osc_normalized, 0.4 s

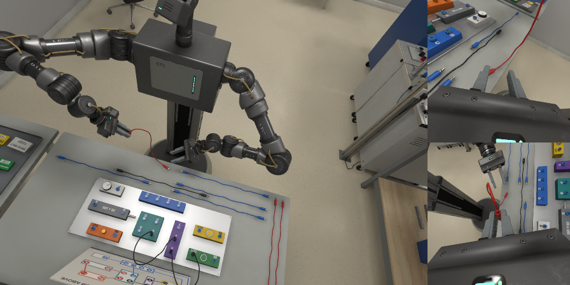R 347 -132 1070, -21 62 -76, 96 28 -3, 12. L 297 55 891, 35 -79 -50, -91 -41 0, 39. Base. Camera 885 224 1986, -56 0 -83, -24 96 16

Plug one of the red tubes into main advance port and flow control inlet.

[-0.010, 0.410, 0.333, 0.348, 0.072, 0.041, 0.99, 0.000, 0.000, 0.000, 0.000, 0.000, 0.000, 0.30, 0.000, 0.000, 0.000]
